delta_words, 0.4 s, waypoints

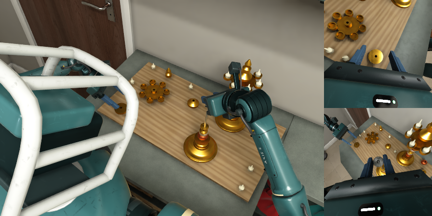R 143 634 550, -29 67 69, 92 0 39, 29. L -163 849 731, 68 70 -21, -29 0 -96, 66. Base. Camera 927, 0 78 63, 100 0 0

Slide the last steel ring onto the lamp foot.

R down 10 tipaway 0 close 12 L right 1 tipaway 0 B500501500
